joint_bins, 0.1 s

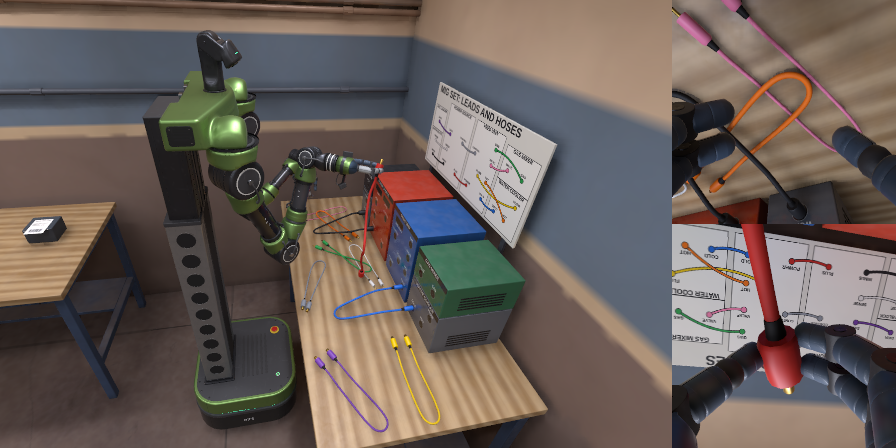R joints -36 18 144 -71 -85 -90, 544 -99 529, 97 8 -21, -12 97 -21, 19, tips 0 -20 144, 12 15 145, -12 16 146. L joints 38 -6 126 -5 -78 -155, 405 455 134, 18 -10 -98, 50 86 0, 60, tips 0 39 137, 12 -38 139, -12 -38 139. Torso joints 631. Base. Camera 158 -1172 1061, 19 80 -56, 98 -20 4

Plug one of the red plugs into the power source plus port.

125 122 127 125 126 124 8 128 128 128 128 128 128 128 128 128 128 128 128 128 128 128 119 128 128 128 128 128 128 128 128 128 128 128 128 128
